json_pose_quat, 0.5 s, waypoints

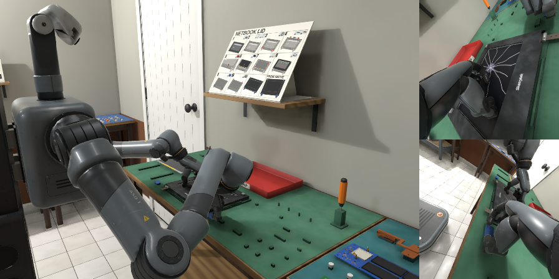R 431 -169 19, -9 4 -100, 15 99 2, 13, tips 17 25 109, 25 64 110, 6 45 63, -13 42 57. L 524 62 7, 3 -2 -100, -76 65 -4, 22, tips 17 -20 107, 26 -73 109, 6 -44 75, -13 -41 66. Base. Camera -61 -906 502, 54 80 -25, 83 -56 -2
{"right": {"position": [0.431, -0.169, 0.019], "rotation": [0.047, -0.076, -0.996, -0.015], "gripper": 0.013, "thumb": [0.017, 0.025, 0.109], "index": [0.025, 0.064, 0.110], "middle": [0.006, 0.045, 0.063], "ring": [-0.013, 0.042, 0.057]}, "left": {"position": [0.524, 0.062, 0.007], "rotation": [0.010, -0.417, 0.909, -0.016], "gripper": 0.022, "thumb": [0.017, -0.020, 0.107], "index": [0.026, -0.073, 0.109], "middle": [0.006, -0.044, 0.075], "ring": [-0.013, -0.041, 0.066]}, "base": [0.000, 0.000, 0.000]}

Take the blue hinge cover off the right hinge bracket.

{"right": {"position": [0.432, -0.175, 0.001], "rotation": [0.050, -0.076, -0.996, -0.013], "gripper": 0.000, "thumb": [0.018, 0.034, 0.105], "index": [0.024, 0.054, 0.105], "ring": [-0.013, 0.043, 0.056]}, "left": {"position": [0.524, 0.063, -0.001], "rotation": [0.009, -0.418, 0.908, -0.016], "thumb": [0.018, -0.020, 0.110], "ring": [-0.013, -0.040, 0.066]}}
